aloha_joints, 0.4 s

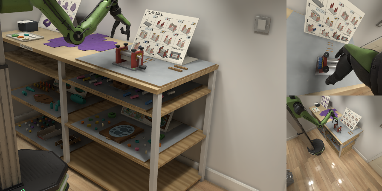R joints 30 8 101 -107 16, 563 -219 180, -19 6 -98, 93 -31 -20, 56, tips 15 -2 125, 15 96 126, 6 44 74, -10 40 66. Torso joints 818. Base. Camera -656 -1830 652, 61 70 -38, 76 -65 3
[0.531, 0.139, 1.769, -1.872, 0.282, 0.59, 0.015, -0.002, 0.125, 0.015, 0.096, 0.126, 0.006, 0.044, 0.074, -0.010, 0.040, 0.066, 0.818, 0.000, 0.000, 0.000]

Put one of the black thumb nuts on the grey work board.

[0.488, 0.137, 1.809, -1.823, 0.268, 0.30, 0.015, 0.019, 0.124, 0.015, 0.078, 0.126, 0.006, 0.044, 0.075, -0.010, 0.039, 0.065, 0.818, 0.000, 0.000, 0.000]
